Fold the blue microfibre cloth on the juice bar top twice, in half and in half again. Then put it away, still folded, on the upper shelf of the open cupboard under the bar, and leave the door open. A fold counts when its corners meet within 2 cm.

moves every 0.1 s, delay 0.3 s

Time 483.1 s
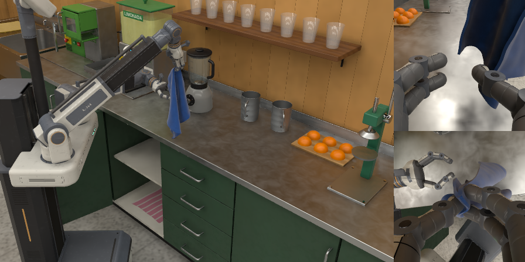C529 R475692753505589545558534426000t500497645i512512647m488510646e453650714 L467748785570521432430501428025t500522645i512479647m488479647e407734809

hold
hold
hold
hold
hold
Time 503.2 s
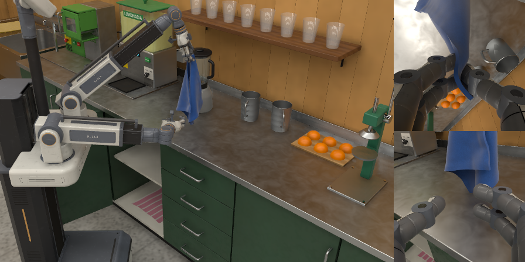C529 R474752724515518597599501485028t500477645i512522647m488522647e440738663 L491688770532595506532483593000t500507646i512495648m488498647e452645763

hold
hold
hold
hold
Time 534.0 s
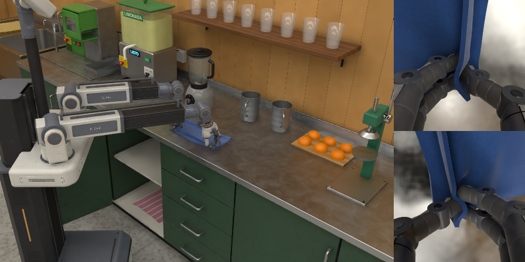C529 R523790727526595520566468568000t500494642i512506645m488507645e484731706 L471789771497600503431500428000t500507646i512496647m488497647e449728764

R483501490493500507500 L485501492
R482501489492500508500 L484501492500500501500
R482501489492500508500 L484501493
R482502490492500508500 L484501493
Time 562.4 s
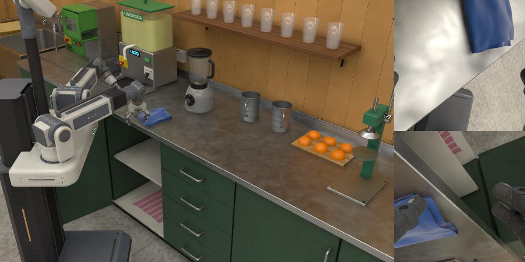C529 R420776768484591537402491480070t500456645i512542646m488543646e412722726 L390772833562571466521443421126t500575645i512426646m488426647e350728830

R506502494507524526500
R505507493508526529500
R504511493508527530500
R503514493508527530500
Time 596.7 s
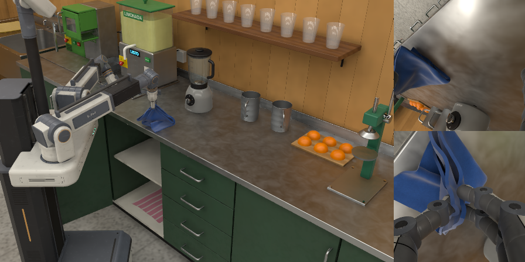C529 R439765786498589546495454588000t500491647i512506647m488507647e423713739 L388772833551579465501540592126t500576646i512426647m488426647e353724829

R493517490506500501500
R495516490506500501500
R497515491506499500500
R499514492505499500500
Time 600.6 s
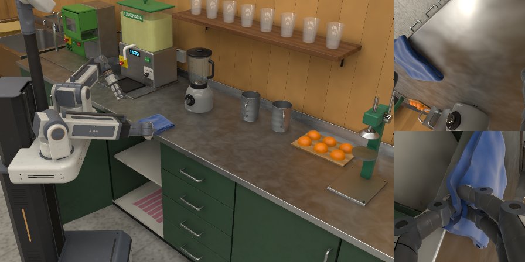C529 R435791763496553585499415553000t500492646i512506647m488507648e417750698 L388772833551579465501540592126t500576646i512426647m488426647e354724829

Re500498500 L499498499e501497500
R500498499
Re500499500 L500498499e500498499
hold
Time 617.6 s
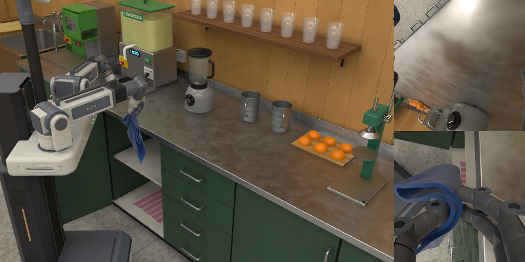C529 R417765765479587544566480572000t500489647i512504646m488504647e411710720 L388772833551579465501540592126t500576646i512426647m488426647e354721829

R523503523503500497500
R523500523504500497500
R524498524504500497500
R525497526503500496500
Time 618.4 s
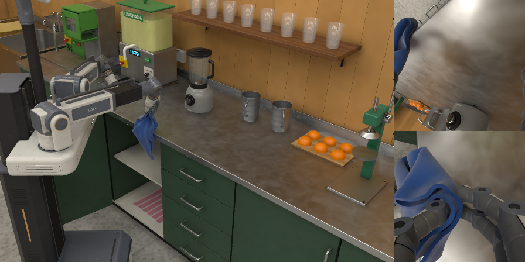C529 R438770786486585551564469570000t500489647i512504646m488504647e427717736 L388772833551579465501540592126t500576646i512426647m488426647e354721829

R521498520504500496500
R517498517504500496500
R511498512504500496500
R507498507504501497500
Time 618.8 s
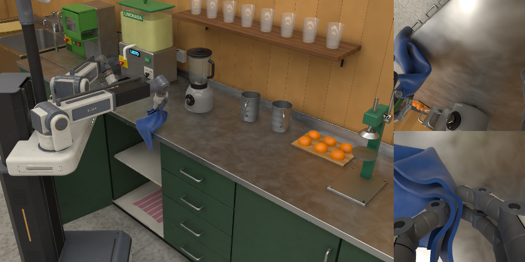C529 R450770798490582556563461568000t500489647i512504646m488504647e438718746 L388772833551579465501540592126t500576646i512426647m488426647e354721829

R503498503
R501498500501500499500
hold
hold
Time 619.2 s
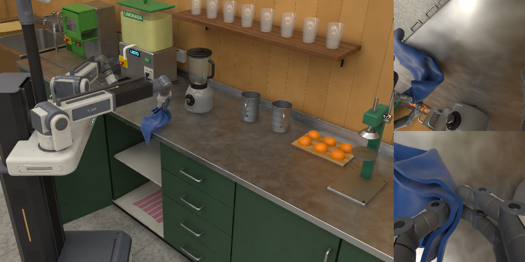C529 R453770803494580559561456566000t500489647i512504646m488504647e439719748 L388772833551579465501540592126t500576646i512426647m488426647e354721829

hold
hold
hold
hold
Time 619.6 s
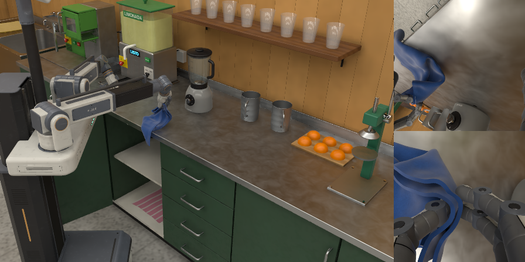C529 R454769803494580560561456566000t500489647i512504646m488504647e439719748 L388772833551579465501540592126t500576646i512426647m488426647e354721829

hold
hold
hold
hold
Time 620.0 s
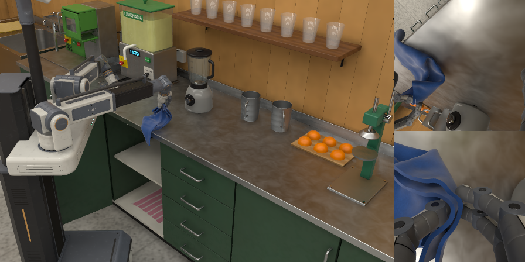C529 R454769803494580560561456566000t500489647i512504646m488504647e439719748 L388772833551579465501540592126t500576646i512426647m488426647e354721829

R501496499501500499500
R501493500
R502489501501500499500
R503486503501500499500
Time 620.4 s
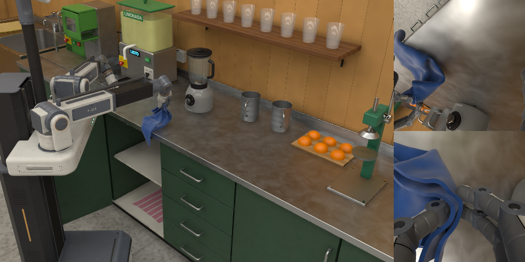C529 R454769803494580560561455566000t500489647i512504646m488504647e439718748 L388772833551579465501540592126t500576646i512426647m488426647e354721829

R504483504501500499500
R504481504502500499500
R505480504502500498500
R505480503
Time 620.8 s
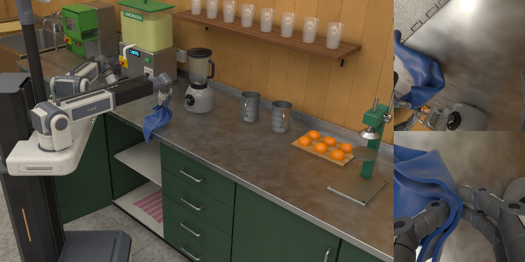C529 R455765804495579561560454565000t500489647i512504646m488504647e440716748 L388772833551579465501540592126t500576646i512426647m488426647e354721829

R504481503501500499500
R503484503502500499500
R502488502
R502491501501500499500
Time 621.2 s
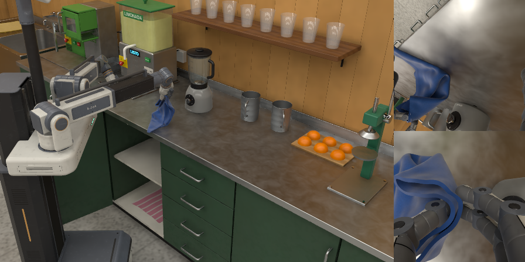C529 R457756806497578562559451564000t500489647i512504646m488504647e441708750 L388772833551579465501540592126t500576646i512426647m488426647e354721829

R501494500501500499500
R500497499
hold
hold
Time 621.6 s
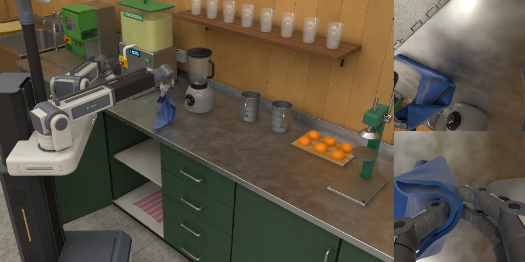C529 R458753807498577563559450563000t500489647i512504646m488504647e442706750 L388772833551579465501540592126t500576646i512426647m488426647e354721829

hold
R498491498
R497482496500501499500
R495471494
R494463494501500499500
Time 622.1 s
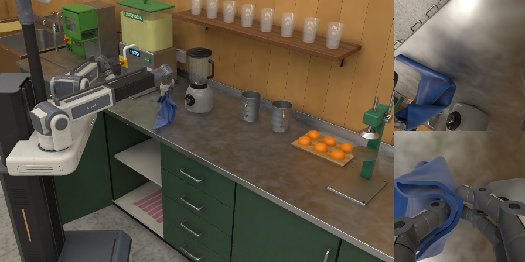C529 R458752807498577564559449563000t500489647i512504646m488504647e441705750 L388772833551579465501540592126t500576646i512426647m488426647e354721829

R494459493
R494459492
R493460492501500499500
R492461492
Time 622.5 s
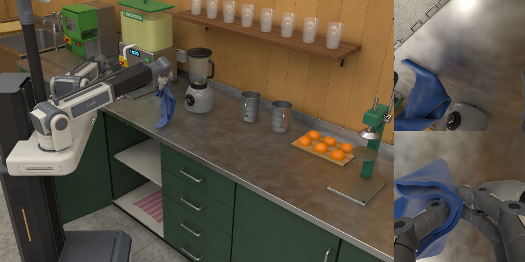C529 R456740806500576564558448562000t500489647i512504646m488504647e439697748 L388772833551579465501540592126t500576646i512426647m488426647e354721829

R492461491501500499500
R492460491502500499500
R492462491
R492466492502500499500
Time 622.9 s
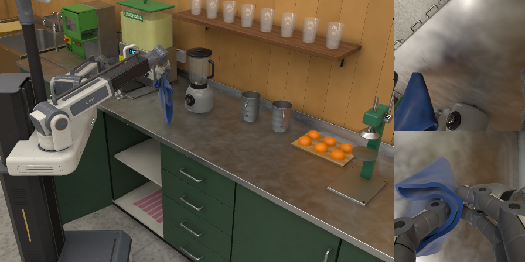C529 R453721802501576565558446562000t500489647i512504646m488504647e435681745 L388772833551579465501540592126t500576646i512426647m488426647e354721829

R494474493
R496483495501500499500
R498491497
hold
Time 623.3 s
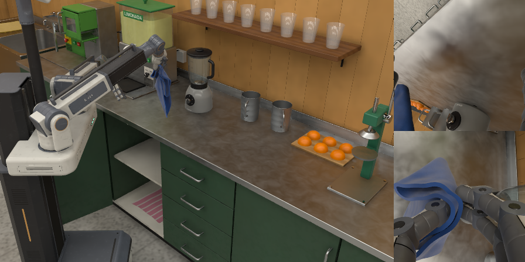C529 R451709800502574567557444560000t500489646i512504646m488504647e433672742 L388772833551579465501540592126t500576646i512426647m488426647e354721829

hold
hold
hold
hold
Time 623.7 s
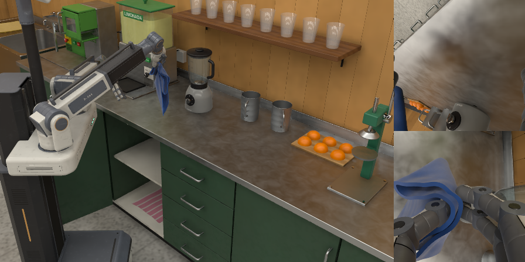C529 R450706799502574567557444560000t500489646i512504646m488504647e431668741 L388772833551579465501540592126t500576646i512426647m488426647e354721829

hold
hold
hold
R499498498501496499500 L500492500497495501500
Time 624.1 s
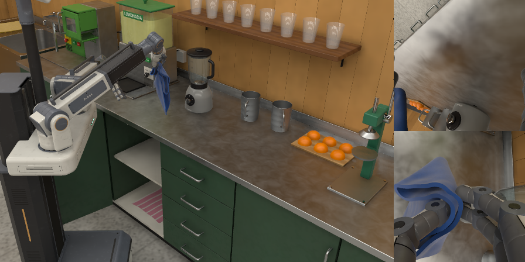C529 R450706799502574567557444560000t500489646i512504646m488504647e432668741 L388772833551579465501540592126t500576646i512426647m488426647e354721829

R498498497501492499500 L501485502493490501500
R497498496500490500500 L503476504487483502500
R495498495500490500500 L505469505481477503500
R493499493500490500500 L505463506476473504500
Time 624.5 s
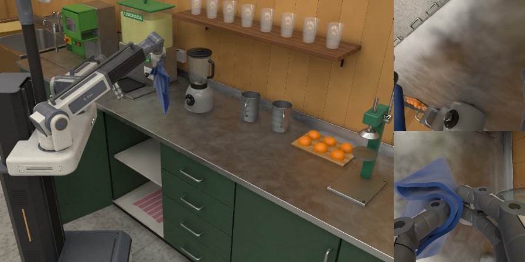C529 R450706799500574568554443562000t500489646i512504646m488504647e432669740 L389770833552578465496543590126t500576646i512426647m488426647e353721829

R492499492500490500500 L506462507473471504500
R491498492500490500500 L506465508472471504500
R490498492500491500500 L507469507471473505500
R489498491500491500500 L507474506470474505500
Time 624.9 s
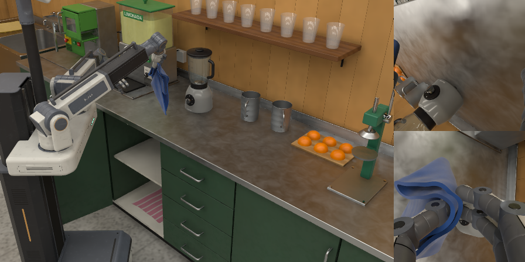C529 R447706797489574567543443570000t500489647i512504646m488503647e436668739 L391755836562569463461568562126t500576646i512426647m488426647e351712834

R489499491500490500500 L508479507469474506500
R489499490500490500500 L509481507465474507500
R490499491500490500500 L510482507461474507500
R490498491500490500500 L511483507458474508500
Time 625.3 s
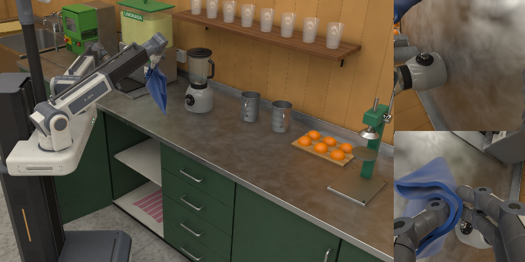C529 R442706793480574564533443575000t500489647i512504646m488503647e437668738 L395744840571559462439579509126t500576646i512426647m488426647e349709838

R490498491500490500500 L512483508456475509500
R490498492500491500500 L512483508453476509500
R491499493500491500500 L512484508451478509500
R493499494500490500500 L512485507451480510500
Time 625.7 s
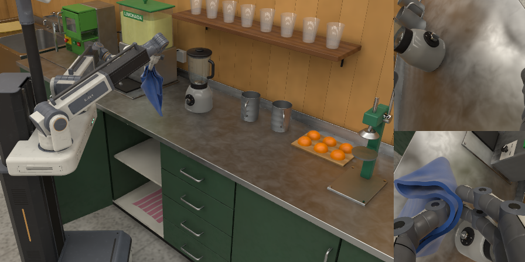C529 R438706790471574561522443579000t500489647i512504646m488503647e437668736 L400736843580545459440556443126t500576646i512426647m488426647e349710843

R495499494500490501500 L513486507451483510500
R496498496500490501500 L513487507452486509500
R497498497500491500500 L511488507454488508500
R498499498500494500500 L510489506458491508500
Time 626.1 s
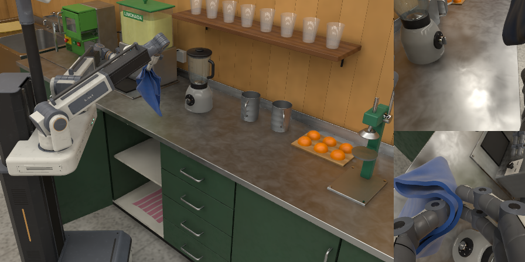C529 R435706788463574556511443582000t500489647i512504646m488503647e439668737 L406730847587528458459492409126t500576646i512426647m488426647e350713847

L509490504462493507500
L508492503468495506500
L507493503474497505500
L505495502482498504500
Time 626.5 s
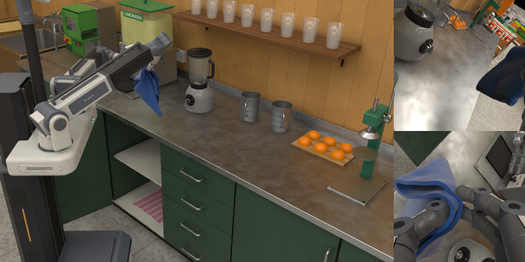C529 R434706787458574553504443582000t500489647i512504646m488503647e441668739 L410725850590512458476435428126t500576646i512426647m488426647e352717851

L502496501488499502500
L500497499494499501500
L500498499
hold
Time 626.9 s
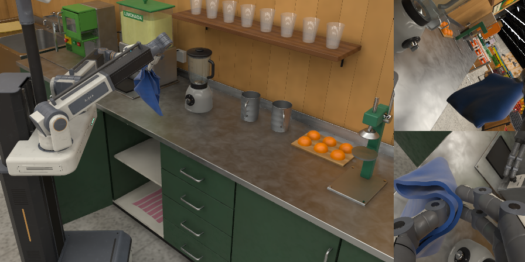C529 R434706787458574553504443582000t500489647i512504646m488503647e441668739 L413724851591506459482415450126t500576646i512426647m488426647e354719852

hold
hold
hold
R501498499500505499500 L499499496504501498500t500497500i500503500m500503500
R502498501500510499500 L500500492509501496500t500489500i500511500m500511500
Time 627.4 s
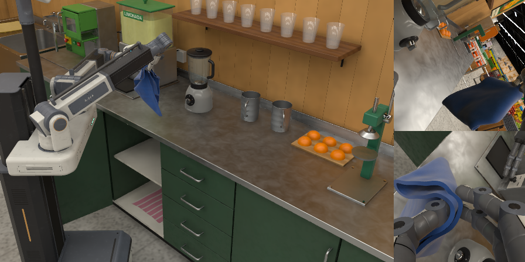C529 R434706787458574553504443582000t500489647i512504646m488503647e441668739 L413723851591505459483414451126t500576646i512426647m488426647e354719852

R504499502500512500500 L501502487515502492500t500488500i500512500m500512500
R507499504500512500500 L501504483521503489500t500490499i500510499m500510499
R510498506500512500500 L501505480526503487500t500493499i500510499m500510499
R511498508500512500500 L501506478528504485500t500494499i500510499m500510499
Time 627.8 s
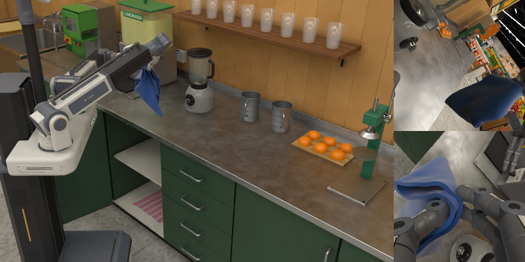C529 R435705788463574556511443582000t500489647i512504646m488503647e439668737 L413724850591505459479420444119t500569646i512433648m488433648e354720850

R512498508501512500500 L502506477529504484500t500494500i500511500m500511500
R514499509501512500500 L502506477529503484500t500494500i500512500m500512500
R514499509500512500500 L501505478527503485500t500493500i500513500m500513500
R513499509500512500500 L501504481523503487500t500492500i500512500m500512500
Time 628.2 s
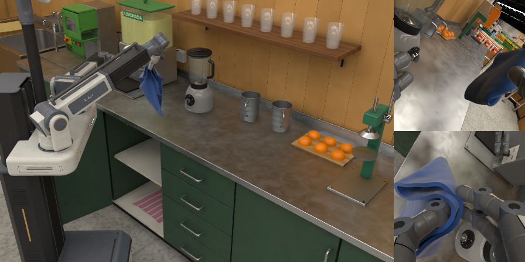C529 R439705791472574561524444579000t500489647i512504646m488503647e438668737 L414726842590503456464447423099t500560646i512444647m488444647e355722845

R513498508500512500500 L501503486517502490500t500491500i500505500m500505500
R512498508500512500500 L500502491511501493500t500491500i500504500m500504500
R510498507500512500500 L500500495506501497500t500491500
R508499506500512499500 Lt500502500i500501500m500501500
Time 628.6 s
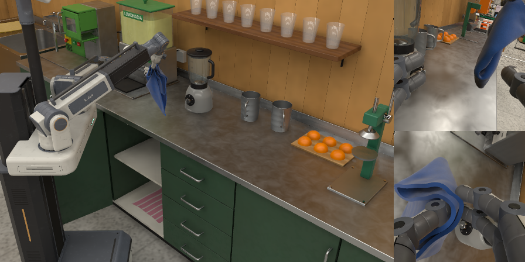C529 R445705795483574565537443574000t500489647i512504646m488503647e437668739 L414729834588501453453488412077t500552646i512458646m488458646e356725838

R505499503500512499500 Lt500496500i500507500m500507500
R503498501501511500500 Li500501500m500501500
R501498500501507500500 Lt500492500i500504500m500504500
R500498499500503500500 Lt500484498i500509499m500509499
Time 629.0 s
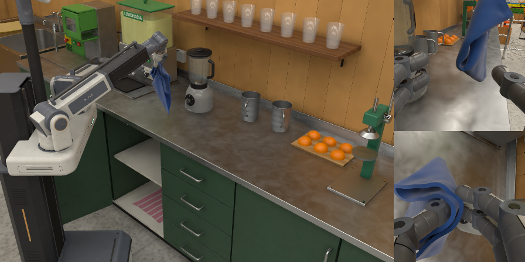C529 R450706799496574567550444565000t500489647i512504646m488503647e435668741 L415730832587500452452501413066t500545646i512461647m488461647e357726837

Lt500498500i500498500m500498500
Lt500502500
hold
hold
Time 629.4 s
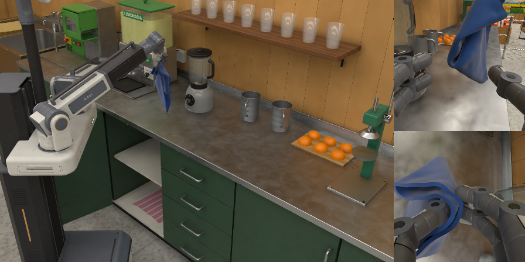C529 R451705800502574567556443560000t500489647i512504646m488503647e433668741 L415730832587501451451501413049t500534645i512468646m488468646e357726837

hold
hold
hold
hold
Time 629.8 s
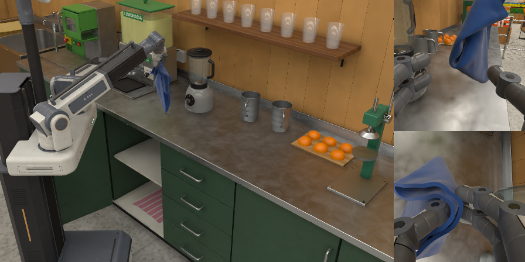C529 R451705800502574567556443561000t500489647i512504646m488503647e433668741 L415730832587501452452500413059t500538645i512463647m488463647e357726837

hold
R499499499500502500500 L499498498500500499500t500501500i500499500
R499499499500507500500 L499498497499500498500t500509500i500491500m500491500
R500499498500513500500 L500498496497499497500t500515500i500485500m500485500
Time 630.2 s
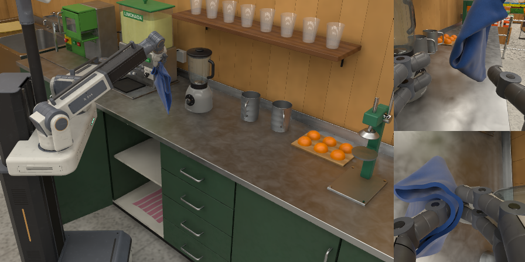C529 R451705800502574567556443561000t500489647i512504646m488503647e433668741 L415730832587501452452500413059t500539645i512462647m488462647e357726837

R501498498501517500500 L500496493495498496500
R502498498501518500500 L500495491494498494500
R502498498500517500500 L500495489493498492500
R503499498500517500500 L501495488491498490500
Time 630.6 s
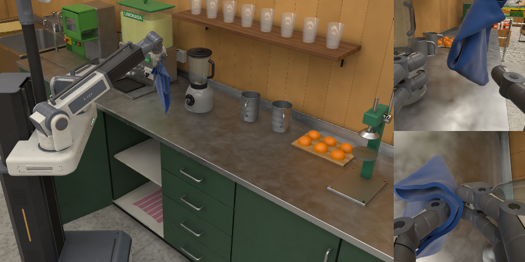C529 R451706800511574566563443553000t500489647i512504646m488503647e427668742 L415729831588496452452499412078t500548646i512453647m488453647e357728835

R504499498500518500500 L501494487490498490500t500501500
R504499497500518500500 L501494487490498491500
R504499497500517500500 L501495488491499491500
R504499498500517500500 L500496490492499492500
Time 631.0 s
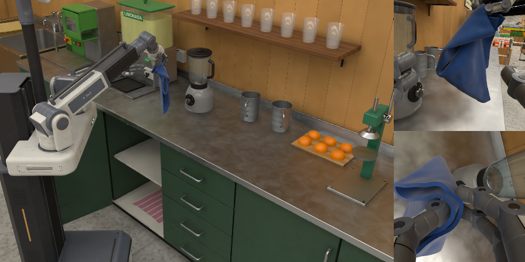C529 R453706800527574562575443535000t500489646i512504646m488503648e420669744 L415727827588480457455495411088t500553645i512448647m488448647e357735828

R505499498500517500500 L500496493494499494500
R504498498500517500500 L500496494496500497500
R503499498500518500500
R502499499500518500500 L500499498500500499500
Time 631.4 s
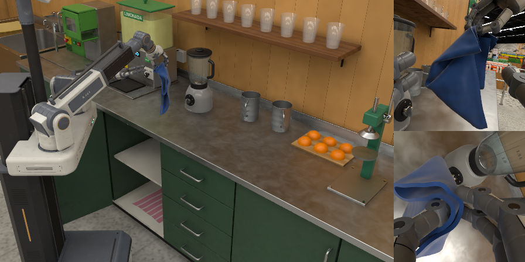C529 R456706799542574553581443515000t500489646i512504646m488504648e415669748 L415725823585464462456488411089t500554646i512448647m488448647e358740822

R501499499500517500500
R500498499500516500500
R500498499500510500500
R500499499500504500500
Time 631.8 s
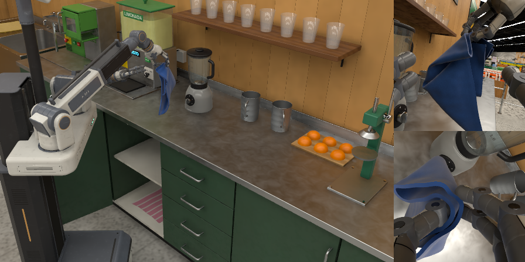C529 R457706798554574541582444494000t500489646i512504646m488504648e411669754 L416725822585462463455487411089t500554646i512448647m488448647e359740821

hold
hold
hold
hold
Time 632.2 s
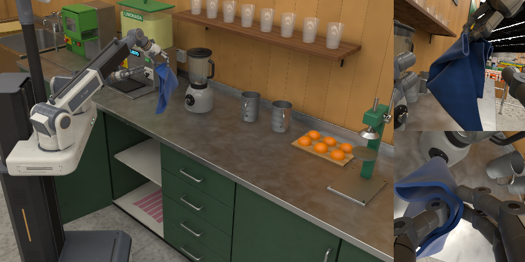C529 R458706798558574534581444484000t500489646i512504646m488504648e409668757 L416725822585462463455487411089t500554646i512448647m488448647e359740821

hold
hold
R499498499500493500500 L499506497500501502500t500497500i500502500m500502500
R498497499500486500500 L499515495500502505500t500492500i500505500m500506500
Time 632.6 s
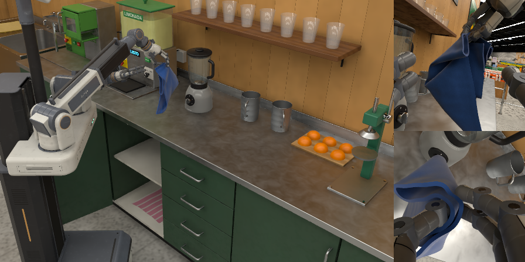C529 R458706798558574534581443484000t500489646i512504646m488504648e409668757 L416725822585462463455487411089t500554646i512448647m488448647e359740821

R498497499501484500500 L499526492501504508500t500496500i500502500m500502500
R497496500501484500500 L499533489501505510500t500493500i500506500m500506500
R496496501500484500500 L500535488501505511500t500503500i500499500m500498500
R495495502500483500500 L501532488502504511500
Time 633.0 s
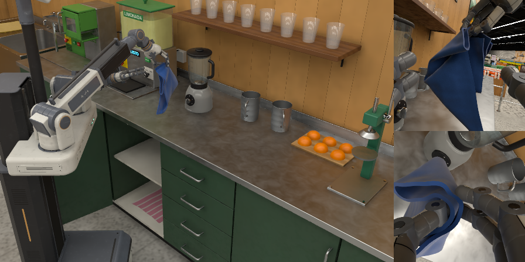C529 R457705799553574541582443495000t500489646i512504646m488504648e412668753 L415730821585466461454485412082t500550646i512450647m488451647e358743822

R495495502501483500500 L504527487504503509500m500497500
R494495503501484500500 L508523485505502507500
R494495503500484500500 L515521484507502505500
R494495503500484500500 L520521483508501504500
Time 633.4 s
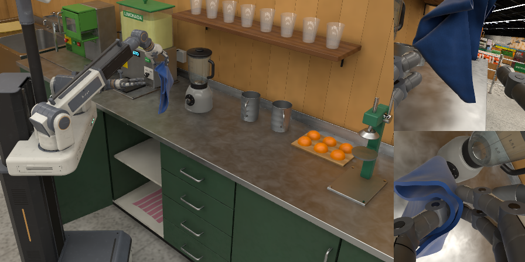C529 R455704800542574553581443514000t500489646i512504646m488503647e416667748 L416745816587479455451480415083t500551646i512451647m488450647e358748821

R494495503500483500500 L524519482510501503500
R495495502500483500500 L526517482511501503500
R496495502500484500500 L525515484511500502500
R497496501501484500500 L522513486509500501500
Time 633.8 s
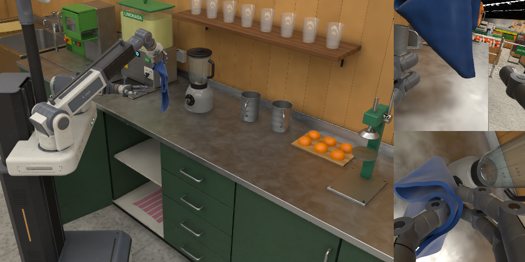C529 R453703802530574560577443531000t500489646i512504646m488503647e419666746 L421754810587488452451484414084t500552646i512450647m488450647e362750818

R498497500501484500500 L517508489507500500500
R498498500500484500500 L511505493505500500500
R499498499500490500500 L505502496
hold
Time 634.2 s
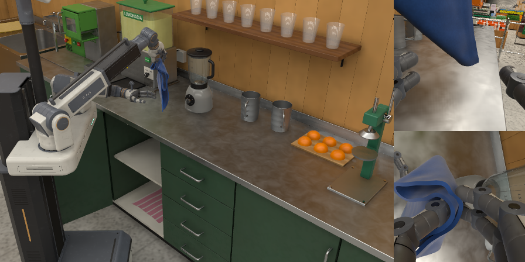C529 R451701804513573567565443550000t500489646i512504646m488503647e428665745 L433761803587498450450497413084t500552646i512450647m488450647e372752813

hold
hold
L500498499
hold
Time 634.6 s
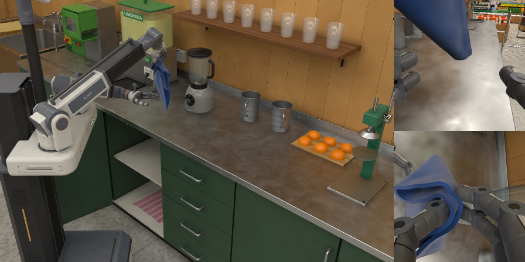C529 R450701804505573568559443557000t500489646i512504646m488502647e431665745 L435763802587500450450500413084t500552646i512450647m488450647e373752812

hold
hold
hold
hold
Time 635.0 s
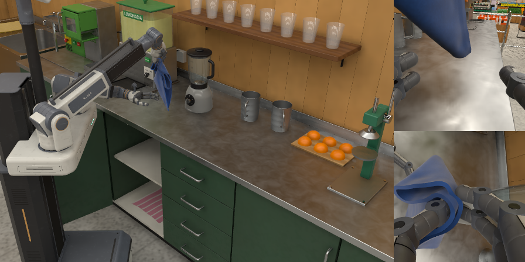C529 R450701804505573568559443557000t500489646i512504646m488502647e431665745 L435763802587500450450499413084t500552646i512450647m488450647e373752812

hold
hold
hold
hold
